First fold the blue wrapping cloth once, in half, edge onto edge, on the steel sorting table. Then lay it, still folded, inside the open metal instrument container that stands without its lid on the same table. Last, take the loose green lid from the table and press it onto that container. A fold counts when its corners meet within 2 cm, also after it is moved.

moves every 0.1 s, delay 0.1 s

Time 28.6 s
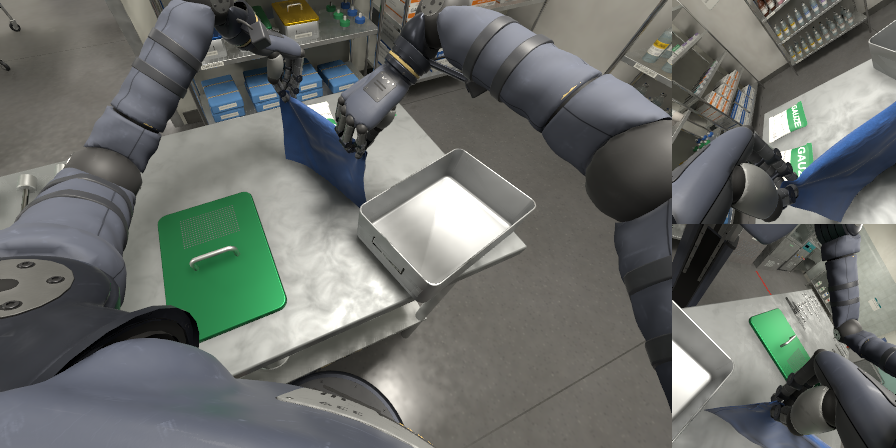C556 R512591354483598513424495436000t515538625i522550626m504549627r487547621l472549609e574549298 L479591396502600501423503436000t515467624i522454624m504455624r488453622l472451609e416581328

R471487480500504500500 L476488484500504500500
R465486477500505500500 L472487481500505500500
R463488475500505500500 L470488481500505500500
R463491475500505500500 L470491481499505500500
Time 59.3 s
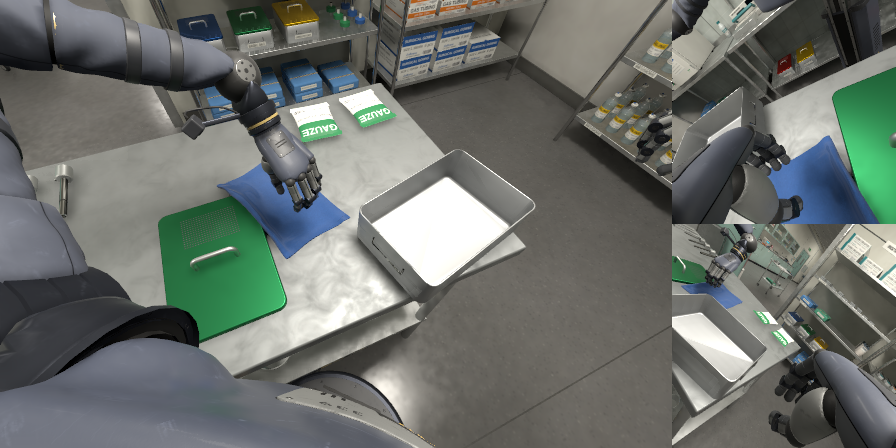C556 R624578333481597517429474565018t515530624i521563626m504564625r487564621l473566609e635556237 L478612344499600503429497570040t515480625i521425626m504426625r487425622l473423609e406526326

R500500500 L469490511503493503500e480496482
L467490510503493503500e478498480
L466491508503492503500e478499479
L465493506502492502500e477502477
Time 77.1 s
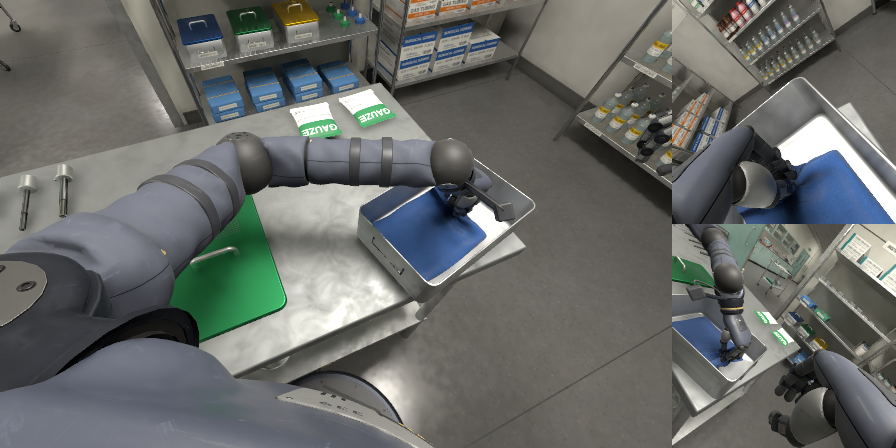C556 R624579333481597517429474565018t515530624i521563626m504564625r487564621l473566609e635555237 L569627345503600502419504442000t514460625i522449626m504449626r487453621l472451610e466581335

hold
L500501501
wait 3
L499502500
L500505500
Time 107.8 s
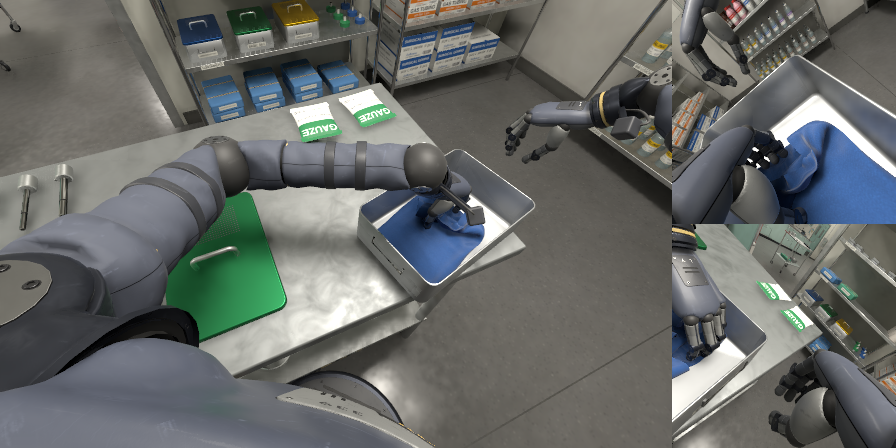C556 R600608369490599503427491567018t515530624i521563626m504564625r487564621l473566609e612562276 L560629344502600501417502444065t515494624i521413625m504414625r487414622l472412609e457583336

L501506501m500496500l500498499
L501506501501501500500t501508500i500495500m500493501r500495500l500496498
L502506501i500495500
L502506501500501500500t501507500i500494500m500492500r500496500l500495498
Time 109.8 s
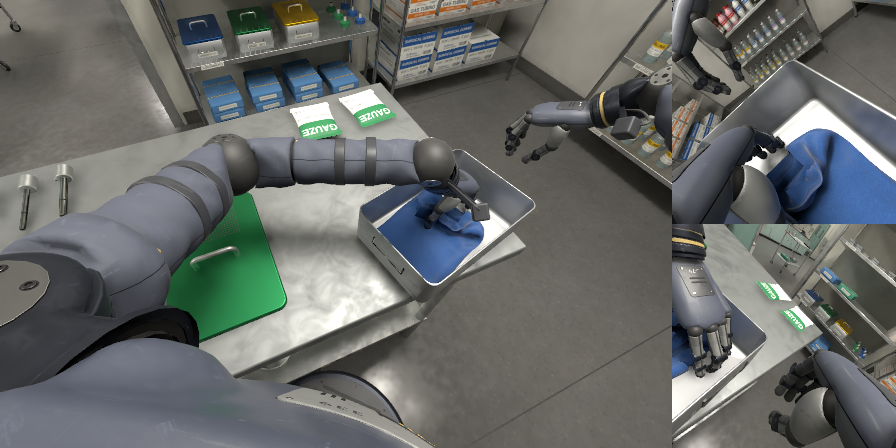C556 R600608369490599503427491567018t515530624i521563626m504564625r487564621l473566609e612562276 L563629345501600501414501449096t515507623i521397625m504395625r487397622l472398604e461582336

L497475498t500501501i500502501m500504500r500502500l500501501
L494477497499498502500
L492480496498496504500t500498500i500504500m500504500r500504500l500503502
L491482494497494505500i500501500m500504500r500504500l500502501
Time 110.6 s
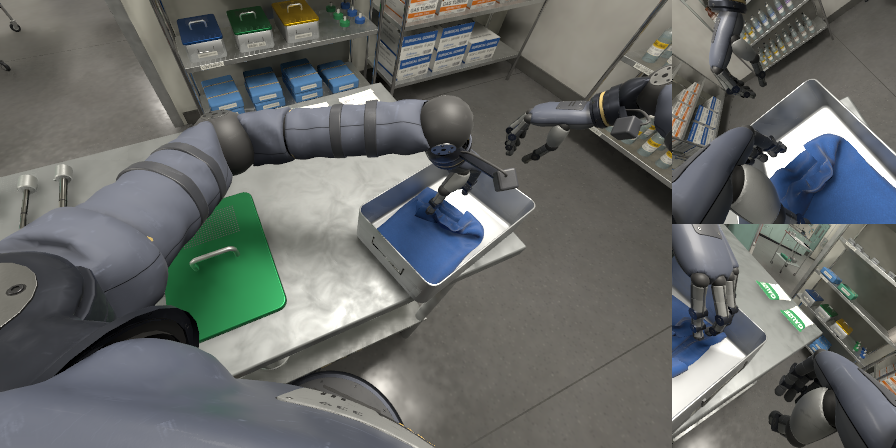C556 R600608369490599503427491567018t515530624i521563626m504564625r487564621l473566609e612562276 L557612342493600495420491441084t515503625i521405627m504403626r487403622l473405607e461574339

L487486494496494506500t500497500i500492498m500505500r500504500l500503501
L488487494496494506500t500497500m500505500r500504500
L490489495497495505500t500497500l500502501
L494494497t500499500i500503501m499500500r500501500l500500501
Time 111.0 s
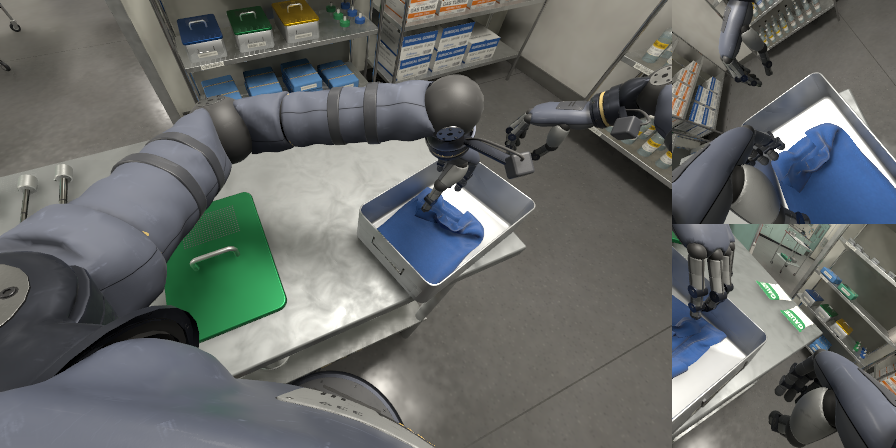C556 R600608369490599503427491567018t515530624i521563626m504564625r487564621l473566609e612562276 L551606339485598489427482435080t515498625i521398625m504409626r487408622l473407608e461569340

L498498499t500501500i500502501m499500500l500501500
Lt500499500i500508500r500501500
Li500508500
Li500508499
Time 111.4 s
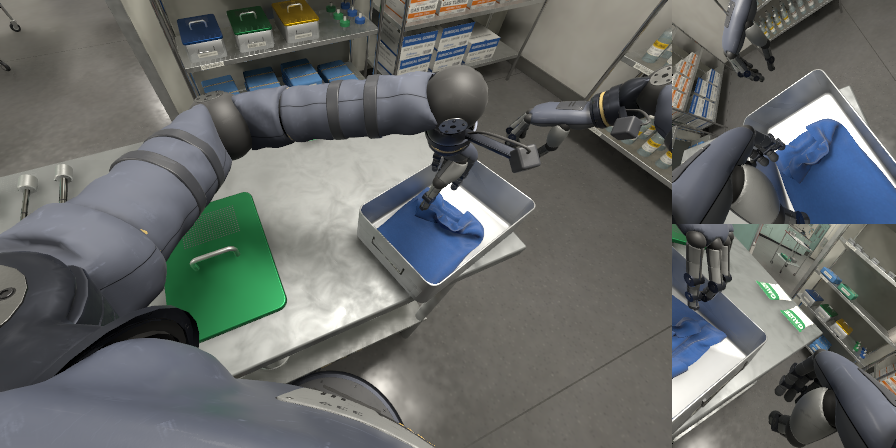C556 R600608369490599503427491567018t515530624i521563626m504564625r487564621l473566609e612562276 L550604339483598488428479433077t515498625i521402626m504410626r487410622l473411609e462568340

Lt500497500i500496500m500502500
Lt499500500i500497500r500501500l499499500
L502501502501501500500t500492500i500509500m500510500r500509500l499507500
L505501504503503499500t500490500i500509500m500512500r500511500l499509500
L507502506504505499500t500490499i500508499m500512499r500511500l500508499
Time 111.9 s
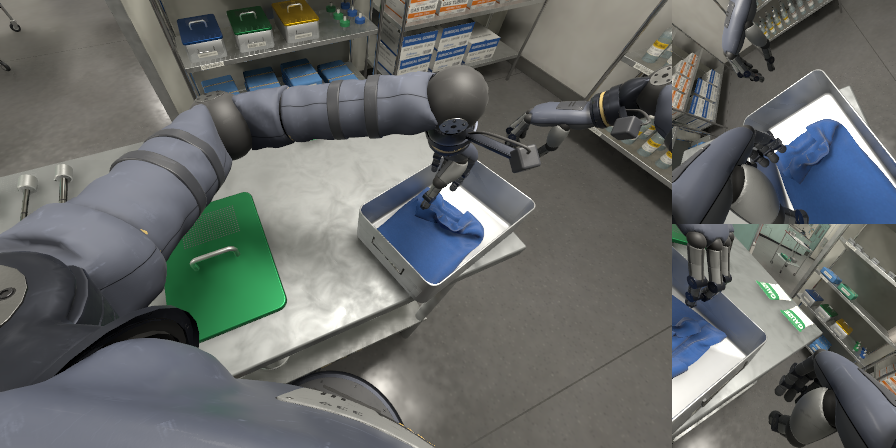C556 R600608369490599503427491567018t515530624i521563626m504564625r487564621l473566609e612562276 L550604339483598488428480434068t515494625i521408626m504414626r487413622l473414610e462568340

L508503508504506498500t500490499i500508499m500513499r500512500l500508499
L510504510505506498500t500490500i500510500m500511500r500512500l500510500
L510506510505507498500t500490500i500512500m500504500r500506500l500505500
L511508510506507498500t500492500i500512500m500503500r500504500l500504500
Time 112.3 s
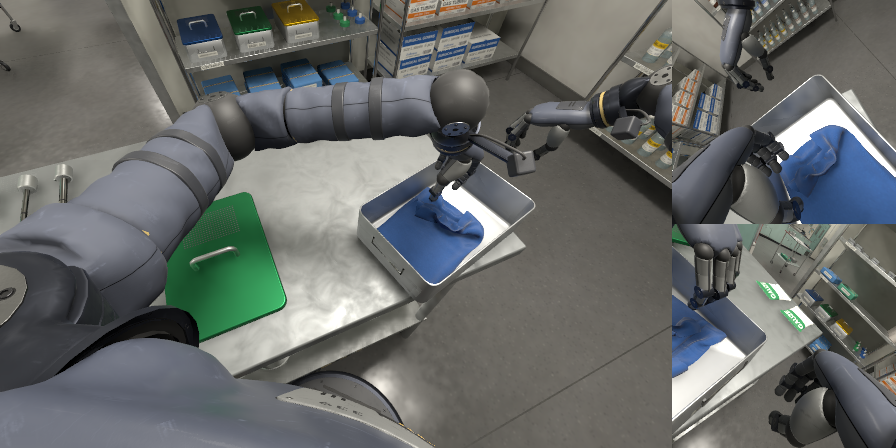C556 R600608369490599503427491567018t515530624i521563626m504564625r487564621l473566609e612562276 L554606343485599496423485439040t515480624i521420625m504431625r487429622l473427609e463568340

L511510511506507498500t500497500i500506500
L511512511506508498500t500498500i500505500
L511513510505508497500t500497500
L510514509505507497500t500499500
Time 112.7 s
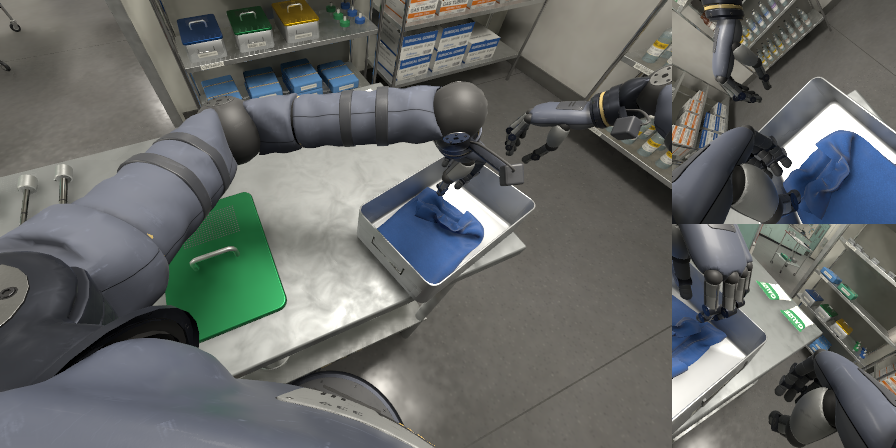C556 R600608369490599503427491567018t515530624i521563626m504564625r487564621l473566609e612562276 L559610348487599506416492447026t515474624i521431626m504434625r487433622l473431609e464570340

L509514509505506498500
L508513508505505499500
L506511506504505499500
L503511505
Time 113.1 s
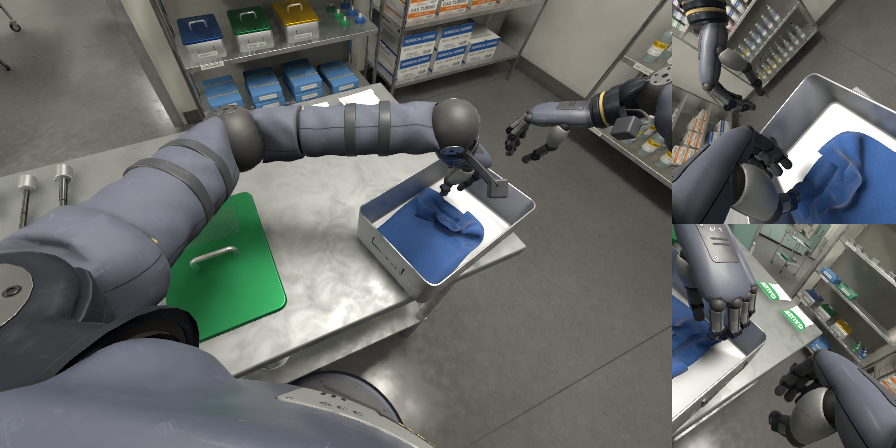C556 R600608369490599503427491567018t515530624i521563626m504564625r487564621l473566609e612562276 L563616352491599514411498454024t515473624i521433625m504434625r487433622l473431609e465573339

L500513505
L498515504500500499500
L498515503e497504499
L498514503
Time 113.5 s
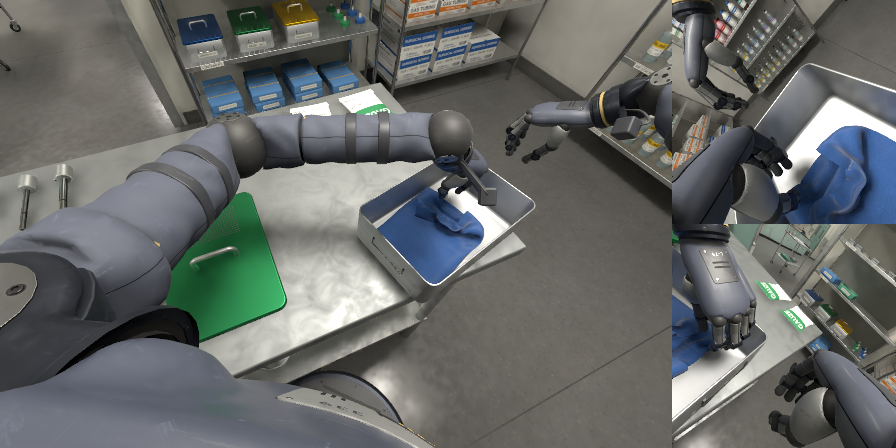C556 R600608369490599503427491567018t515530624i521563626m504564625r487564621l473566609e612562276 L564621354492598516410500457024t515473624i521433625m504434625r487433622l473431609e465576338

L499512503
L498510501
L497507499
L497505498
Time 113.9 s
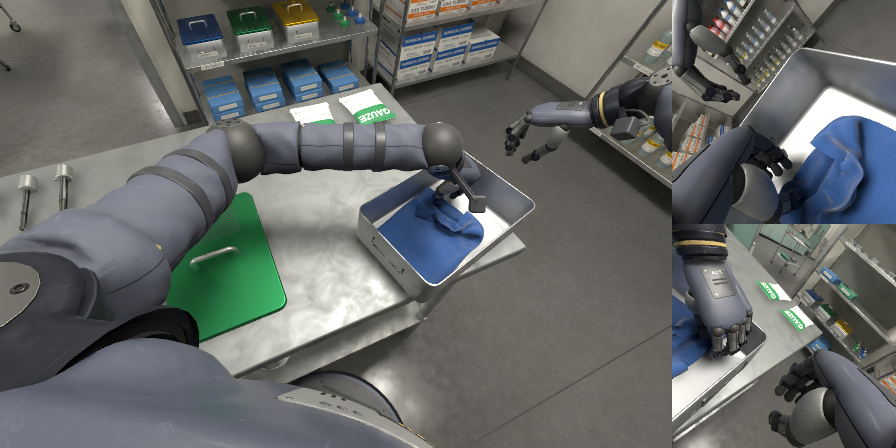C556 R600608369490599503427491567018t515530624i521563626m504564625r487564621l473566609e612562276 L563627355493598516410500457024t515473624i521433625m504434625r487433622l473431609e464577337

L497504498
L498502499
hold
L500500500
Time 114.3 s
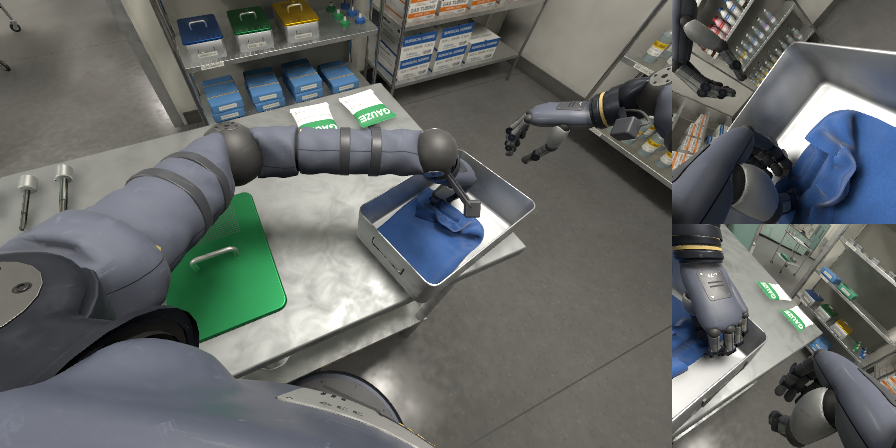C556 R600608369490599503427491567018t515530624i521563626m504564625r487564621l473566609e612562276 L562629354493598516410500457024t515473624i521433625m504434625r487433622l473431609e463578337

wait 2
L500502500
L500504500
L499505501
L499506501
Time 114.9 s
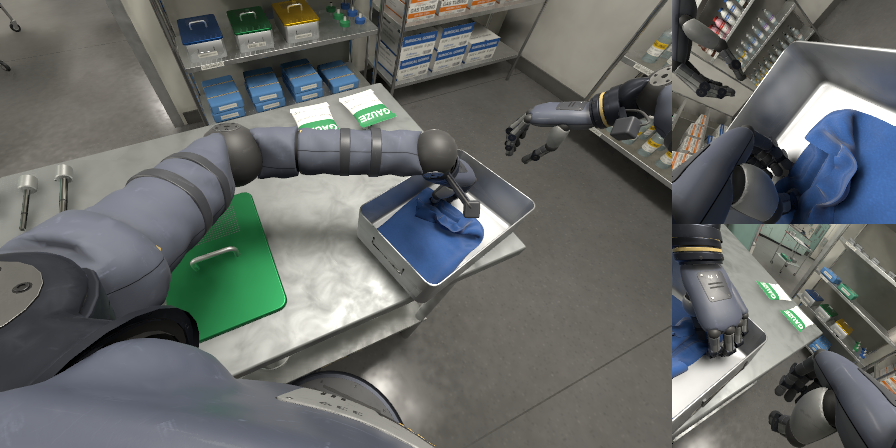C556 R600608369490599503427491567018t515530624i521563626m504564625r487564621l473566609e612562276 L562629355493598516410500457024t515473624i521434625m504434625r487433622l473431609e463579337

L499507501
hold
hold
L498507500500500500500
L498507500501500498500
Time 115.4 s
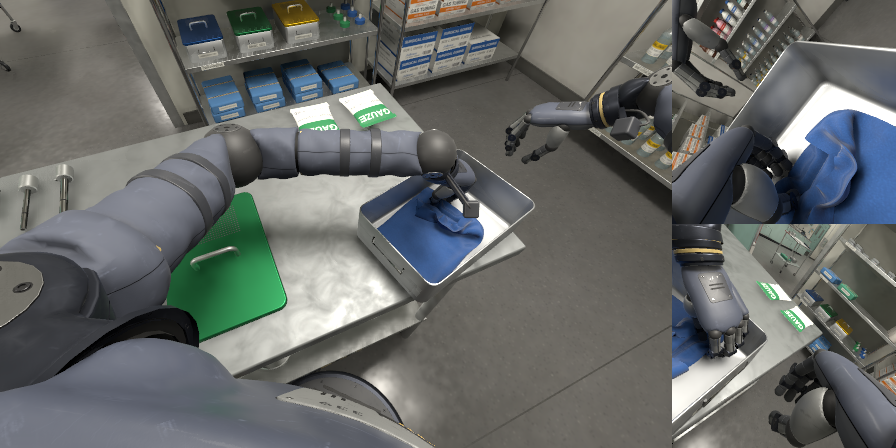C556 R600608369490599503427491567018t515530624i521563626m504564625r487564621l473566609e612562276 L562629355494598516410501457024t515473624i521435625m504434625r487433622l473431609e463579337

L498507500501501498500t500496500i500504500m500505500r500506500l500505500
L498508501501501499500
Lt501496500i500505500m500505500r500506499l500505500
Lt501496500i500505500m500505500r500506499l500505500
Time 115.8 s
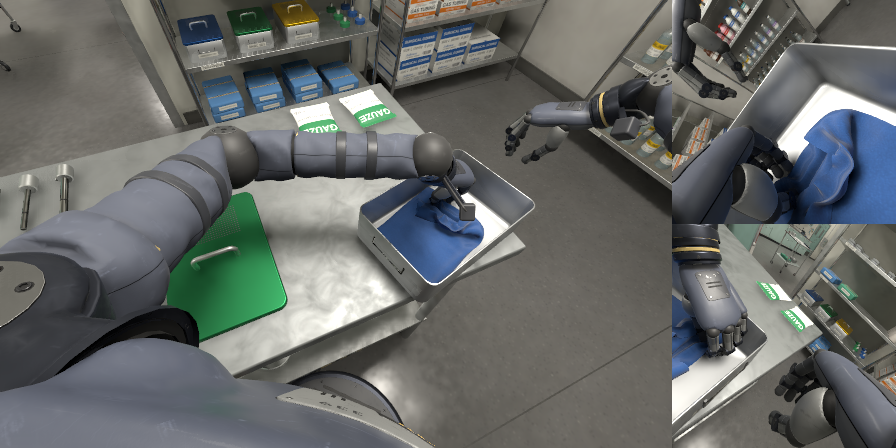C556 R600608369490599503427491567018t515530624i521563626m504564625r487564621l473566609e612562276 L562629355496598518409504458018t514470624i521437625m504438625r487438622l472435609e461580337

Li500505500m500505500r500506500l500505500
Lt502496500i500505500m500505500l500505500
Lt502496500i500506500m500505500r500505500l500505500
Li500506500m500505500r500506500l500505500
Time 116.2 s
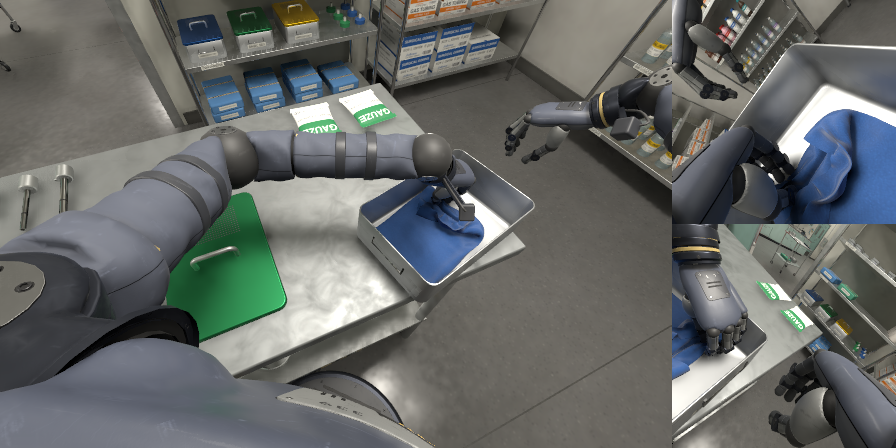C556 R600608369490599503427491567018t515530624i521563626m504564625r487564621l473566609e612562276 L562629355497598518409505458010t514467624i521441626m504444625r487444622l472441609e461580337

Lt501496500i500508499m500505500r500506500l500506500
Lt500496501i500509499m500506500r500505500l500506500
Lt500496500i500510498m501506500l501505500
Lt500494500
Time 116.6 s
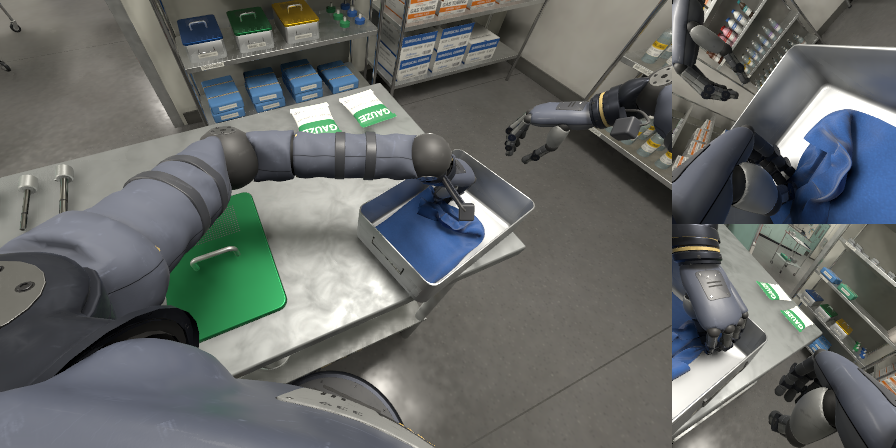C556 R600608369490599503427491567018t515530624i521563626m504564625r487564621l473566609e612562276 L563629355498598518409506458001t515463625i521444627m503450626r487451622l472448610e461580337

Lt500496499i500505498m500503498
Lt501491497i499507498m500505497
Lt502486496i499509497m501507497
Lt502483494i499510496
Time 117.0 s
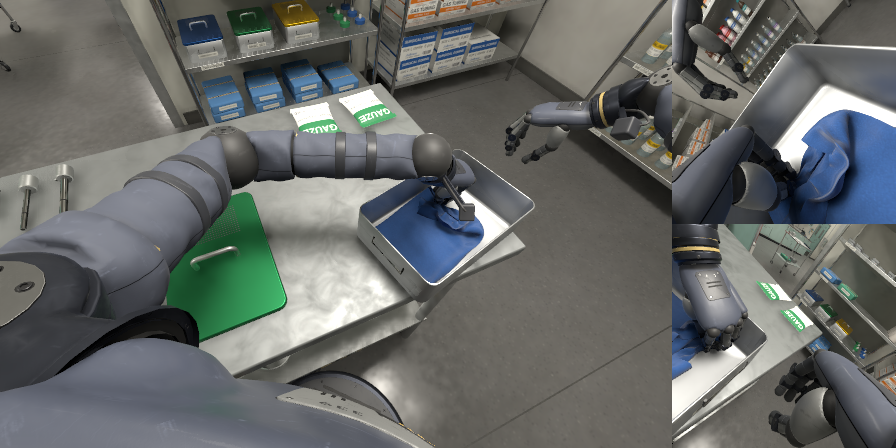C556 R600608369490599503427491567018t515530624i521563626m504564625r487564621l473566609e612562276 L562629355497598518409505458000t514462625i521448626m503450627r487453622l473451609e461580337

Lm501507497
Lm500507496
hold
hold
L497502500500498498500
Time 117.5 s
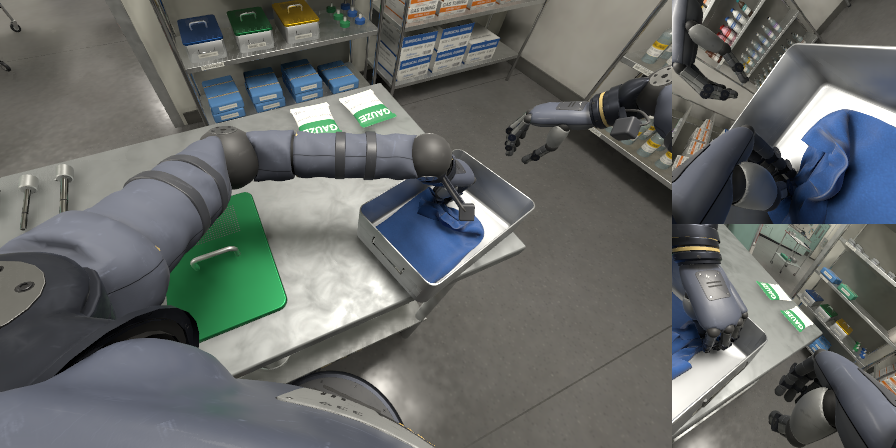C556 R600608369490599503427491567018t515530624i521563626m504564625r487564621l473566609e612562276 L562629355497598518409505458000t514461625i522447626m503451627r487453622l473451609e461580337

L496496500500497494500
L497490499501498492500
L497485498502498492500t501487495
L496484495502497490500t501491497i499508497m501504498
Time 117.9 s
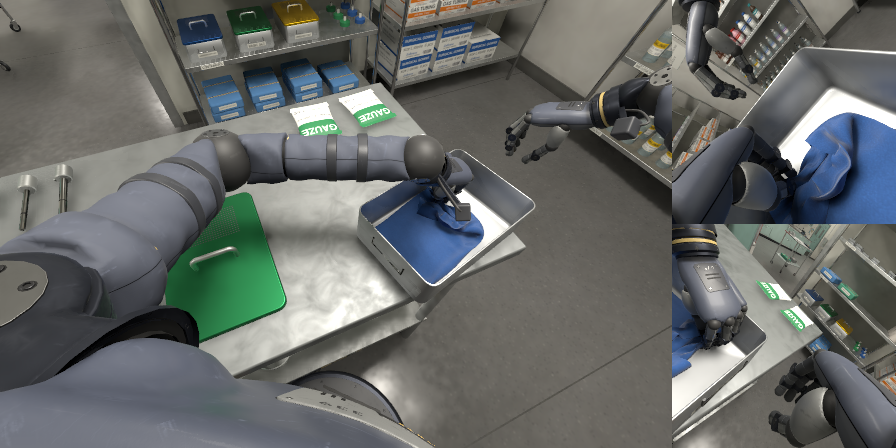C556 R600608369490599503427491567018t515530624i521563626m504564625r487564621l473566609e612562276 L561627354504598519411512456000t515460625i522447626m503451626r487453622l473451609e457581336

L495485495503497489500t501492498
L494486494504498487500
L494485493504498486500i499507498
L494488493503498487500
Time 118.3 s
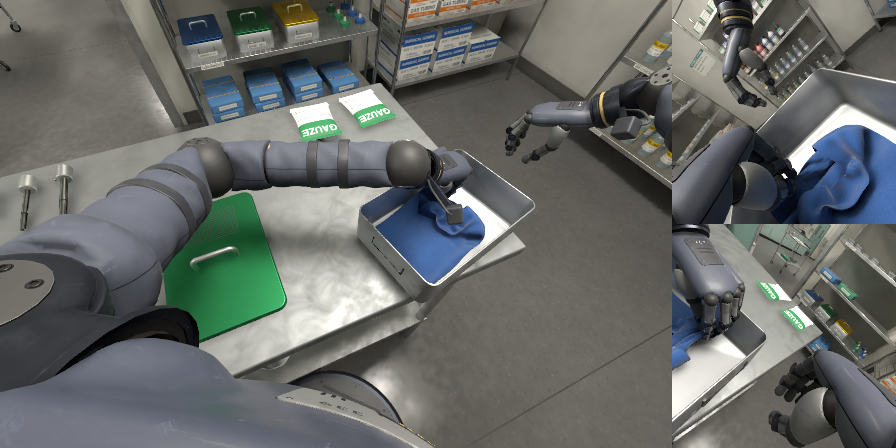C556 R600608369490599503427491567018t515530624i521563626m504564625r487564621l473566609e612562276 L560620353519595523416528453000t515461625i522448626m504451626r487453622l473451609e450585335

L495490494503498490500
L497494497502498494500
hold
hold
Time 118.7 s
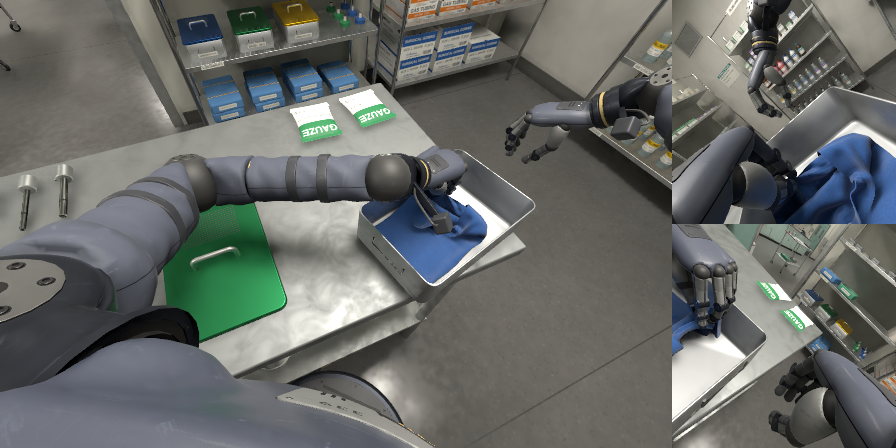C556 R600608369490599503427491567018t515530624i521563626m504564625r487564621l473566609e612562276 L559615351532591528423542452000t515461625i522448626m504451626r487453622l473451609e444590332

L500501500
hold
L500501499
L500501499
hold
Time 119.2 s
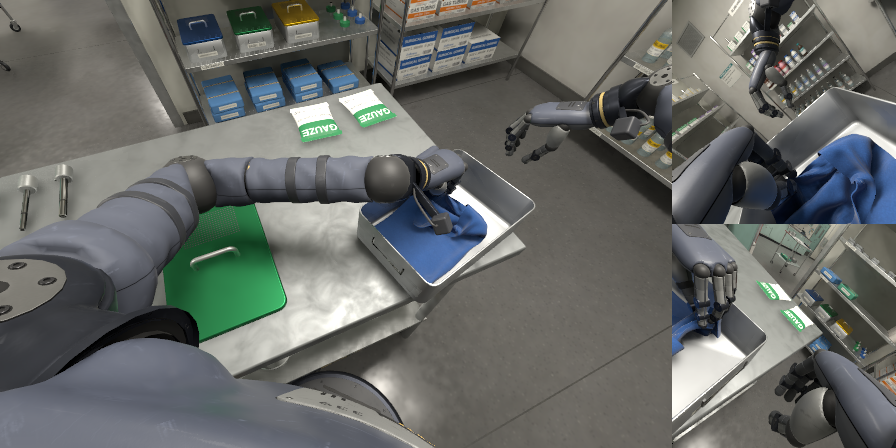C556 R600608369490599503427491567018t515530624i521563626m504564625r487564621l473566609e612562276 L559616350532591528423542452000t515461625i522448626m504451626r487453622l473451609e444590332

hold
L494499496500500499500
L489498491500500498500
L486498488500500497500e484503496
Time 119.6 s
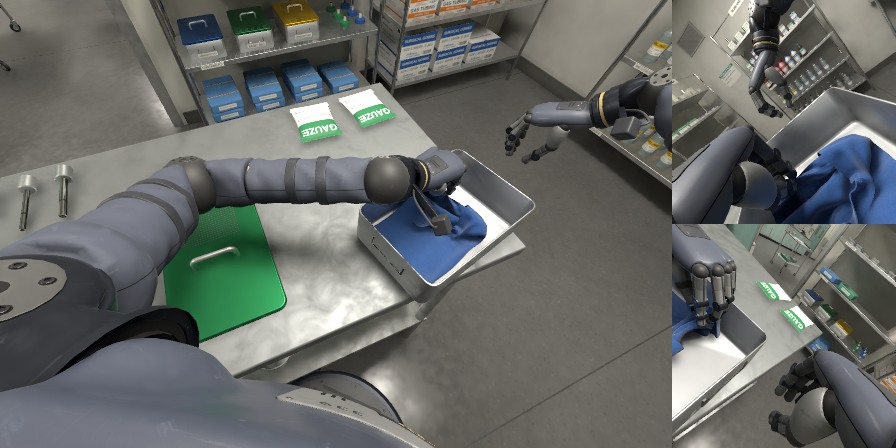C556 R600608369490599503427491567018t515530624i521563626m504564625r487564621l473566609e612562276 L558616350532590528423542452000t515461625i522448626m504451626r487453622l473451609e443590332

L486498487500499496500e484503495
L486500489500499497500e485504494
L487502489
L488504490498500500500
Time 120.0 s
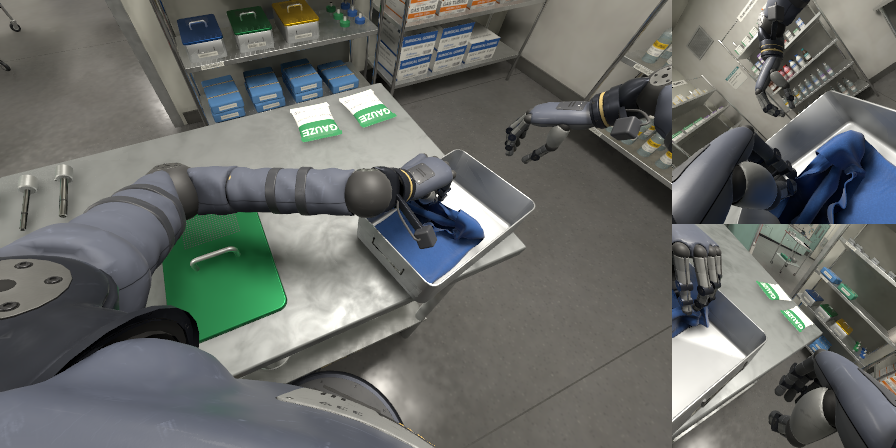C556 R600608369490599503427491567018t515530624i521563626m504564625r487564621l473566609e612562276 L552615345536589528426546452000t515461625i522448626m504451626r487453622l473451609e436592329

L488506491498499501500
L488507491498499501500
L489507491498499501500
L490507492497499501500
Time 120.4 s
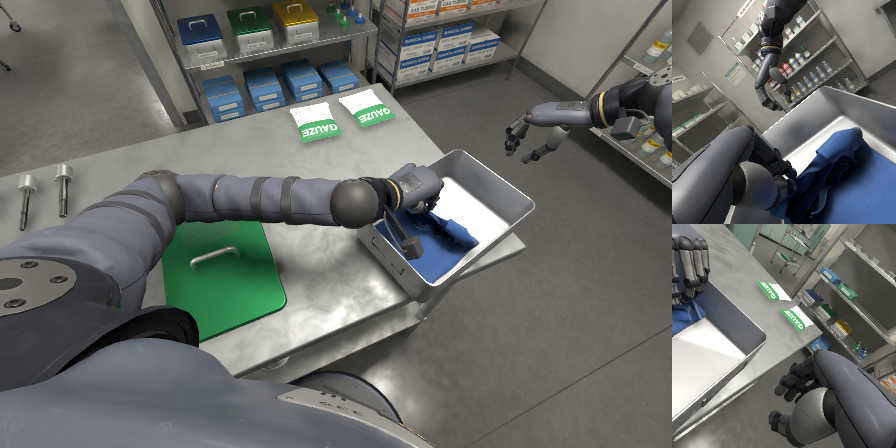C556 R600608369490599503427491567018t515530624i521563626m504564625r487564621l473566609e612562276 L547617341536590526426544450000t515461625i522448626m504451626r487453622l473451609e431594327

L491506493
L494504496
L498502498
hold
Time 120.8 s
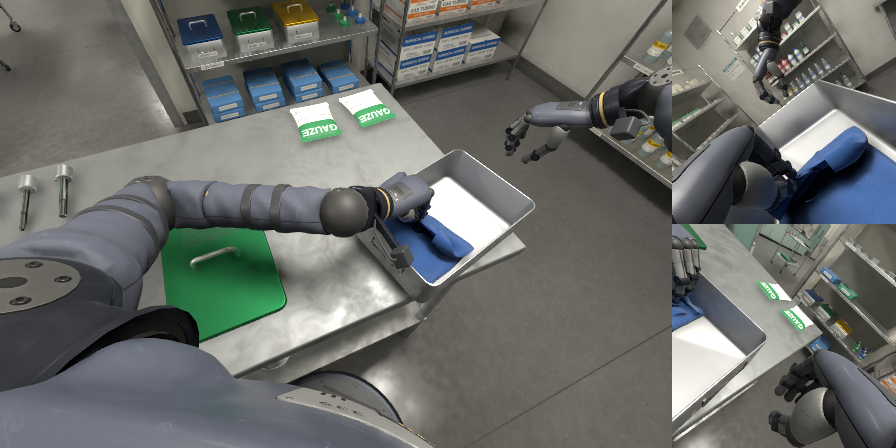C556 R600608369490599503427491567018t515530624i521563626m504564625r487564621l473566609e612562276 L543620338535591524426542448000t515461625i522448626m504451626r487453622l473451609e428595325

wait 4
L500499500
hold
L500499500
hold
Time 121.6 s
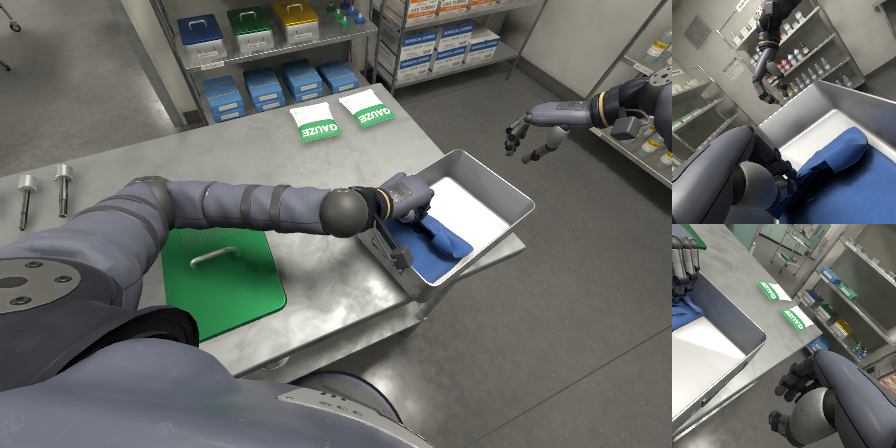C556 R600608369490599503427491567018t515530624i521563626m504564625r487564621l473566609e612562276 L543620338535591524426542448000t515461625i522448626m504451626r487453622l473451609e428595326

hold
L505503503501500499500
L511507507501500498500
L514508508502500497500
L515507508502500497500
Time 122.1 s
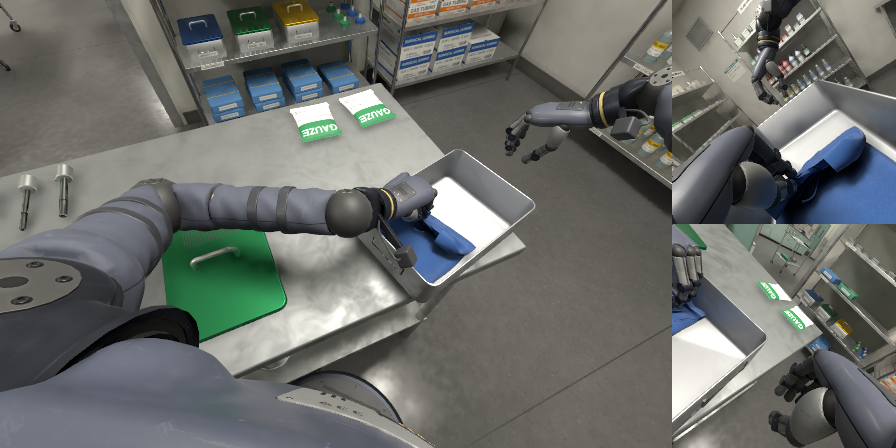C556 R600608369490599503427491567018t515530624i521563626m504564625r487564621l473566609e612562276 L546622340536590525427544449000t515461625i522448626m504451626r487453622l473451609e430596325

L515506508502500497500
L515505509
L514504509501500498500e512502502
L513503508501500498500e511501502
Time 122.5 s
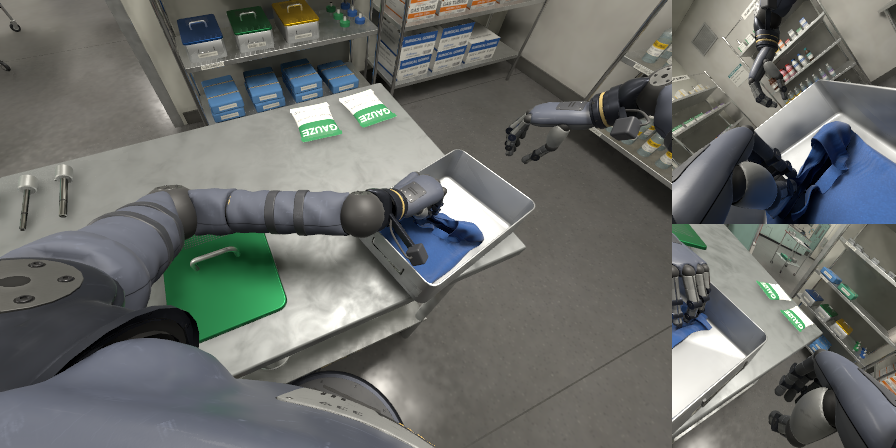C556 R600608369490599503427491567018t515530624i521563626m504564625r487564621l473566609e612562276 L553624344539588527428548450000t515461625i522448626m504451626r487453622l473451609e435599324

L508502505
hold
hold
hold
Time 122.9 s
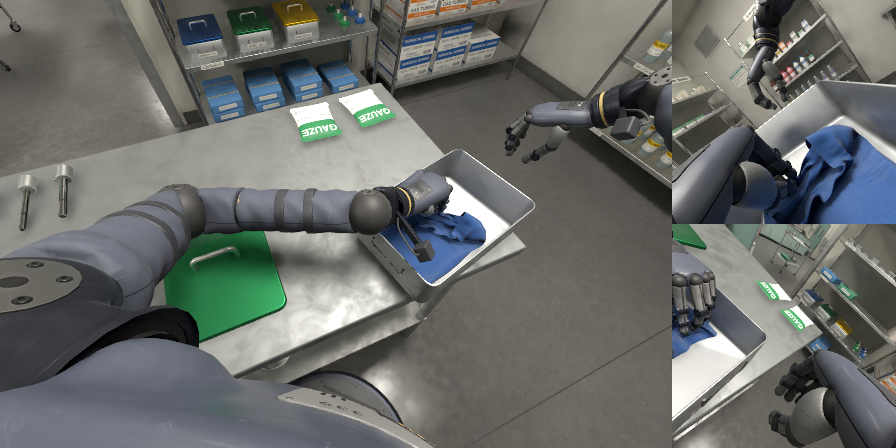C556 R600608369490599503427491567018t515530624i521563626m504564625r487564621l473566609e612562276 L556625345541587528429549450000t515461625i522448626m504451626r487453622l473451609e438599325

hold
hold
L504502502499500502500
L508503505498500503500
L510503507497500504500
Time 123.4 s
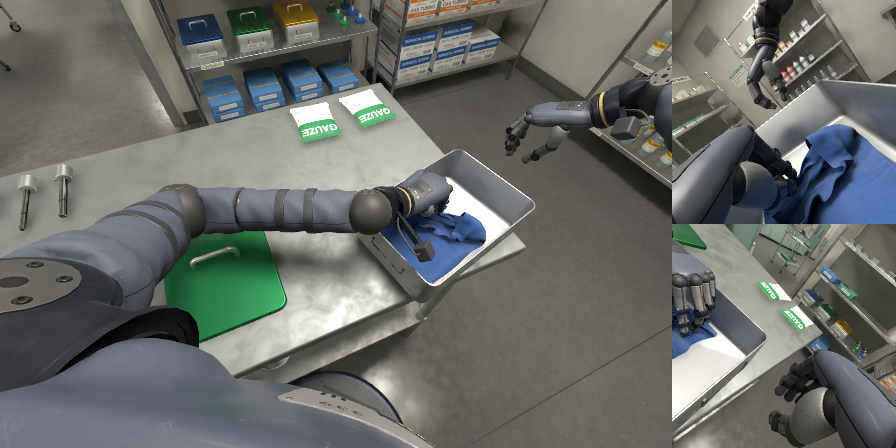C556 R600608369490599503427491567018t515530624i521563626m504564625r487564621l473566609e612562276 L556625346540588528428548450000t515461625i522448626m504451626r487453622l473451609e439599325

L510504507497500505500
L510503507497500505500
L510502507496500505500
L510501507496500505500
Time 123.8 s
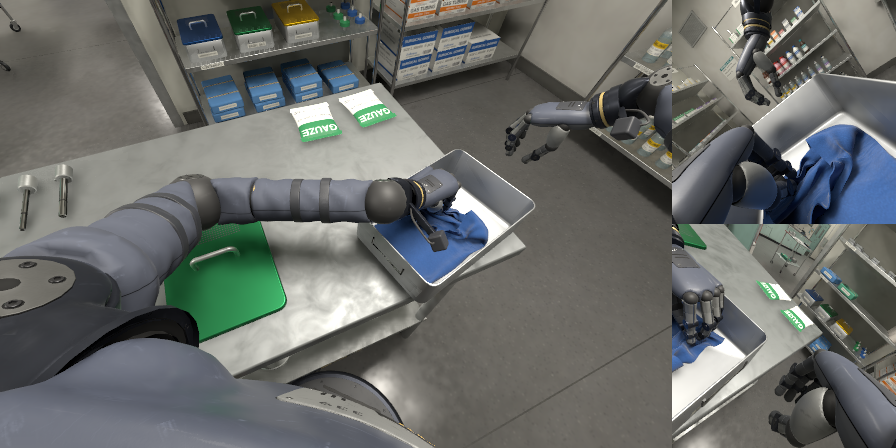C556 R600608369490599503427491567018t515530624i521563626m504564625r487564621l473566609e612562276 L560627348534591524425541448000t515461625i522448626m504451626r487453622l473451609e445596328

L509501505497500505500
L505501503498500503500
hold
hold
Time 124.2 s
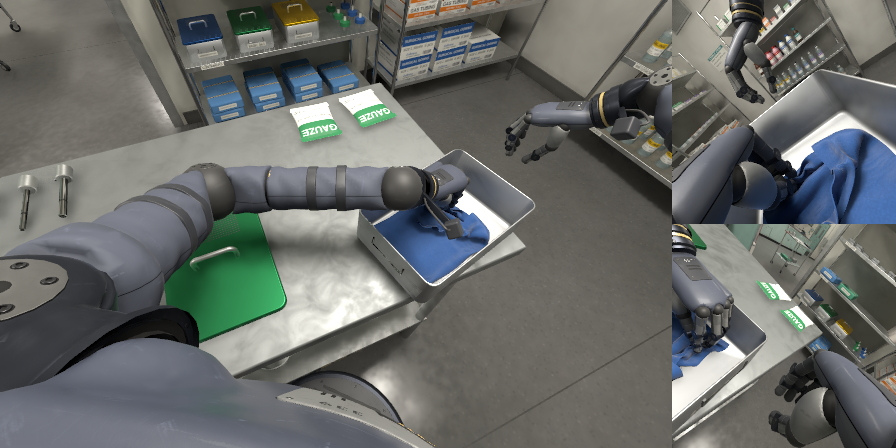C556 R600608369490599503427491567018t515530624i521563626m504564625r487564621l473566609e612562276 L564627351528594520423534446000t515461625i522448626m504451626r487453622l473451609e450593331

hold
hold
hold
L500500499497500504500t501493498i499505498m500502498r500499500l499499500
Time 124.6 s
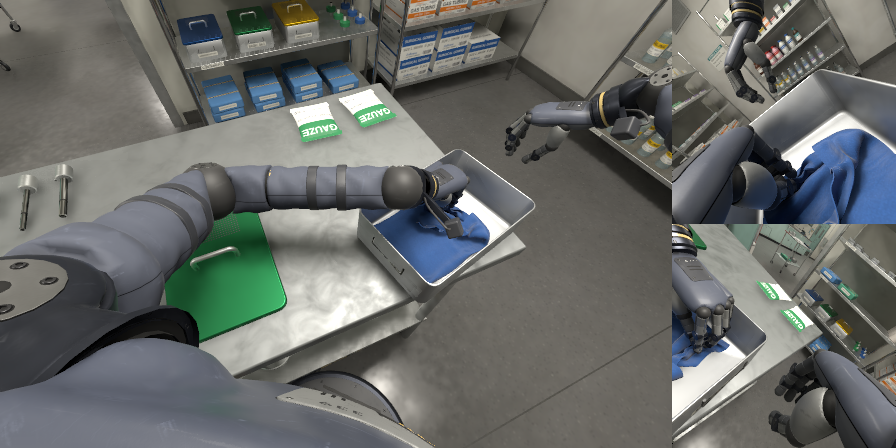C556 R600608369490599503427491567018t515530624i521563626m504564625r487564621l473566609e612562276 L564627351528594519423534446000t515461625i522448626m504451626r487453622l473451609e450593331

L499501499494500508500t501500499i499498500m500496499r500493500l499495500
L500500500493500510500t500506499i499492499m500488500r499484502l498486500
L500501500493500510500t500509500i499490499m500488500r500489500l499484501
L500500500494500509500t500509500i500490499m500490499r501492499l501490500e512485508
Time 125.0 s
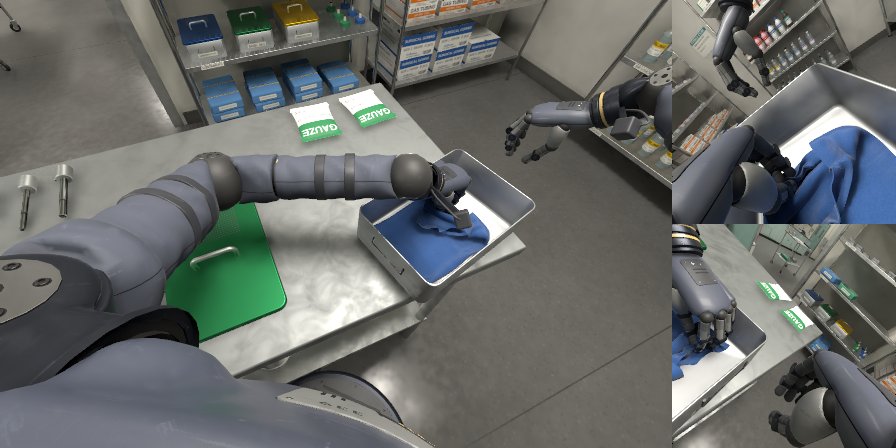C556 R600608369490599503427491567018t515530624i521563626m504564625r487564621l473566609e612562276 L563628350517598512420521444005t515463624i521444626m504443626r487442623l471442610e453589333

L499500500494500509500t500505500i500495500m500496499r501496499l501496499
L499500500493500510500l501499499
L499501500493500509500
L499500500496500506500
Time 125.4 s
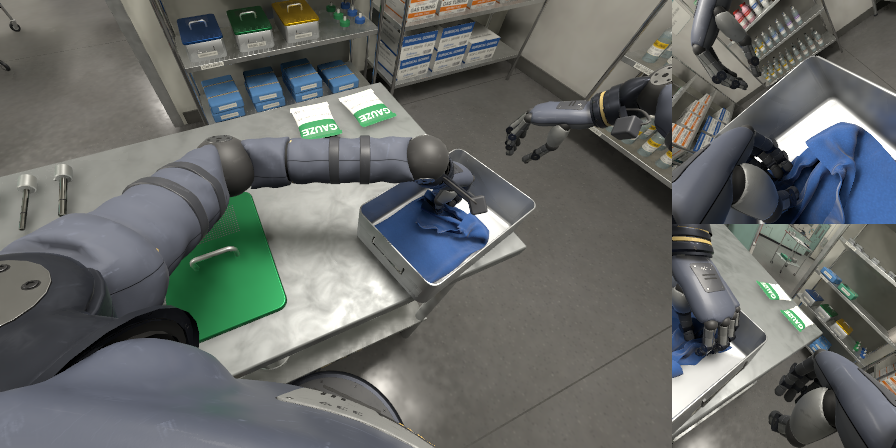C556 R600608369490599503427491567018t515530624i521563626m504564625r487564621l473566609e612562276 L562628350503600502418504443018t515470624i521436625m504437625r488436622l472435609e459583336

hold
hold
hold
hold
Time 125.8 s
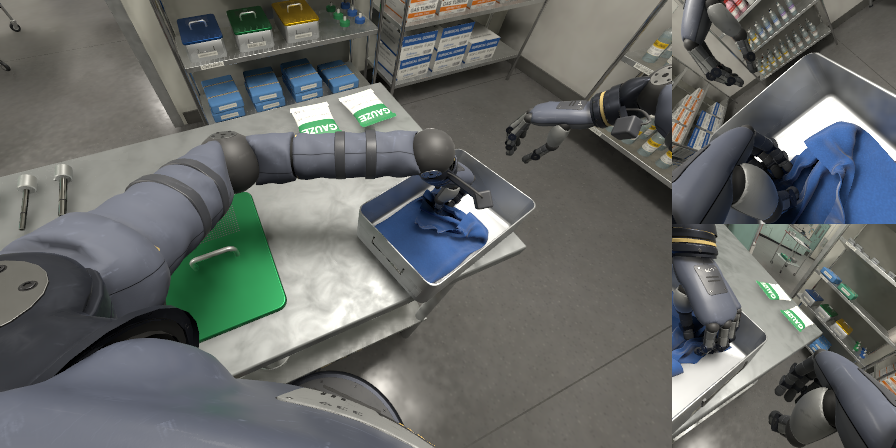C556 R600608369490599503427491567018t515530624i521563626m504564625r487564621l473566609e612562276 L562628350499600500418499443018t515470624i521436625m504437625r488436622l472435609e461582336

L500502500
L500504500
L500505500
L500505500
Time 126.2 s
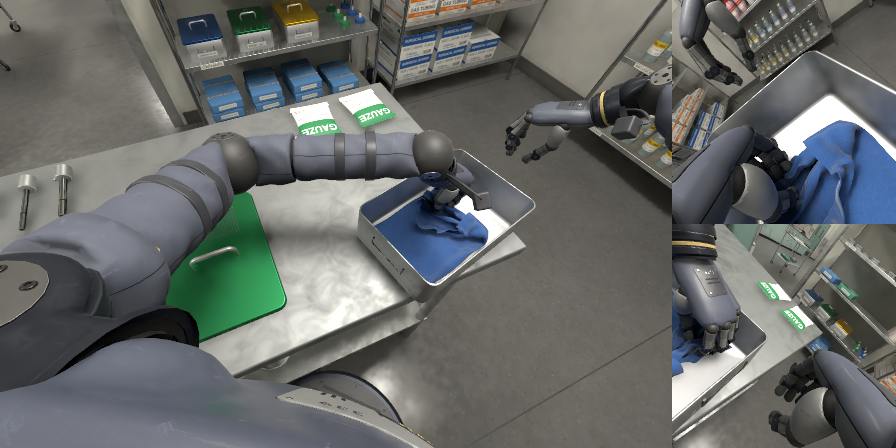C556 R600608369490599503427491567018t515530624i521563626m504564625r487564621l473566609e612562276 L562629350500600500418500443018t515470624i521437625m504437625r488436622l472435609e461582336

L500506500
L500507500t501499500
hold
Lt501499501
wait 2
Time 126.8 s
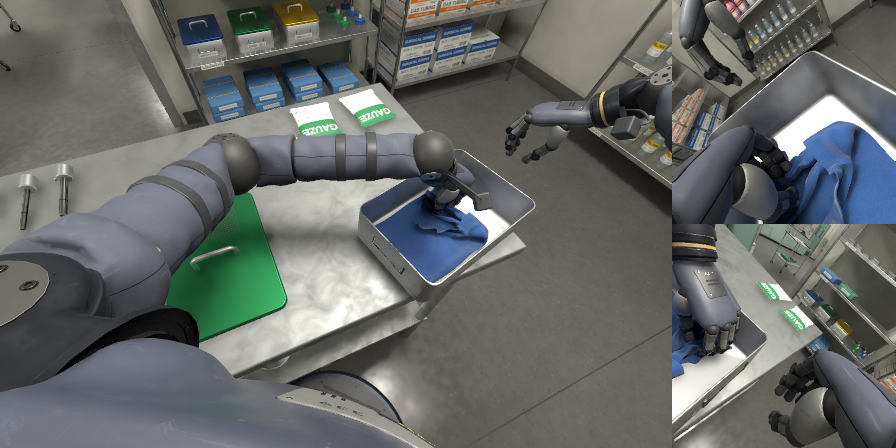C556 R600608369490599503427491567018t515530624i521563626m504564625r487564621l473566609e612562276 L562629350500600500418500443018t514470624i521437625m504437625r488436622l472435609e462582336

hold
L500507501t502503500i500497500m500497500r500497500l500497500
L501507501500501500500t502504500
L502506502500502500500t502507500i500495500m500495500r500495500l500495500
L502506502500502500500t502506500i500495500r500497500
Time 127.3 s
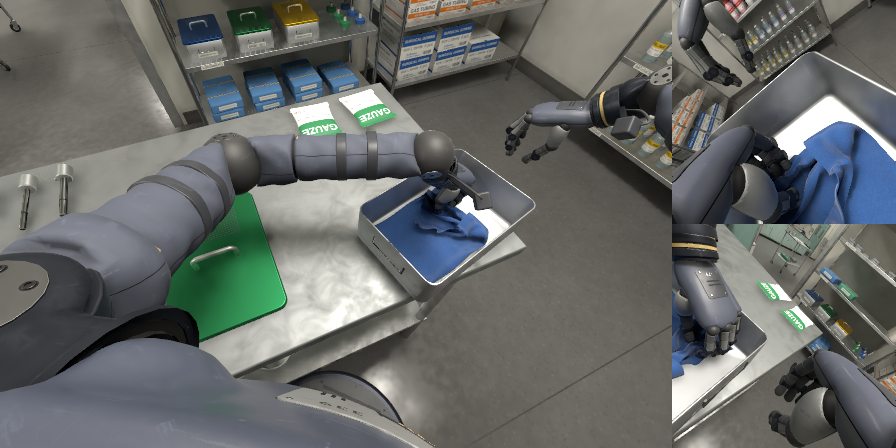C556 R600608369490599503427491567018t515530624i521563626m504564625r487564621l473566609e612562276 L563629350500600500417500444022t514472624i521435625m504434625r488433622l472432609e462582336

L502506501500502500500t502509500i500492500m500495500r500495500l500495500
L502506501500502500500r500497500
L502506501500502500500t501510501i501492501m500494501r500495500l500495500
L502506501500502500500i501493501m501495501r500497500
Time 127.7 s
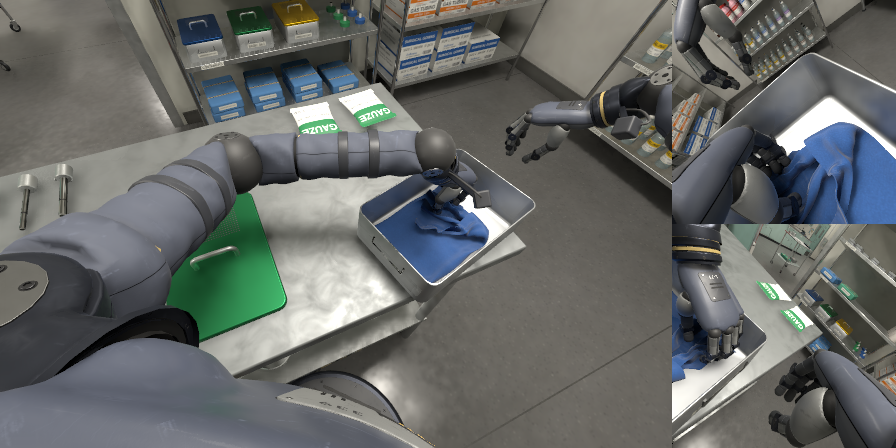C556 R600608369490599503427491567018t515530624i521563626m504564625r487564621l473566609e612562276 L564629351500600500416500446035t516478624i521428625m504429625r488428622l472426609e462582336

L503506501500502500500t501510500i500492500m501493500r500495500l500495500
L503507501499502500500t501509500i500493500m501494500l500497500
L502506500499502501500t501510500i500493500m500492500r500495500l500495500
L501506500500502501500t500508500l500497500
